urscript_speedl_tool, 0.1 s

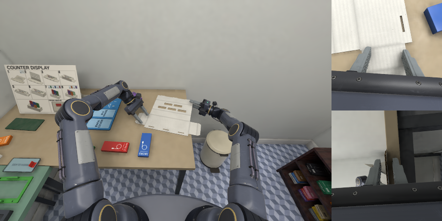R 179 665 689, -86 0 51, 0 100 1, 22. L -137 648 541, 51 82 -26, -46 0 -89, 59. Base. Head 2 47. Camera 1466, 0 73 68, 100 0 0

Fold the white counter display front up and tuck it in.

speedl(in_tool([-0.003, 0.001, 0.002, 0.00, 0.00, 0.00]), a=5) # right
rq_move(209) # right
speedl(in_tool([0.000, 0.000, 0.000, 0.00, 0.00, 0.00]), a=5) # left
rq_move(117) # left
set_base([0.000, 0.000, 0.00])
set_head([0.00, 0.00])
